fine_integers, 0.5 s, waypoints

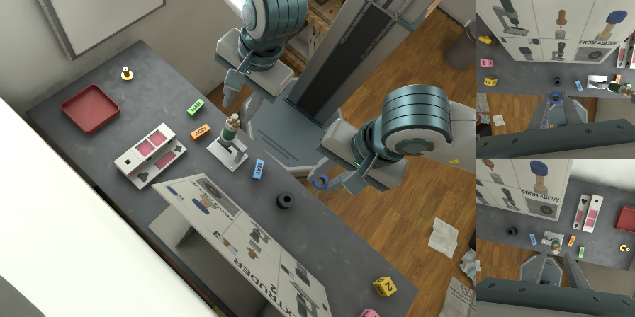R 598 -107 1003, 0 0 -100, -1 -100 0, 44. L 613 121 1004, 0 0 -100, 10 -99 0, 30. Camera 919 11 1543, -39 -8 -92, -59 78 18
59832,-10708,100306,-31393,107,14,4400,61317,12082,100361,31359,1599,-32,2994

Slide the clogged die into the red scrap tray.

59959,-10704,99221,-31004,5067,29,3800,61314,12096,100359,31357,1599,-32,2490
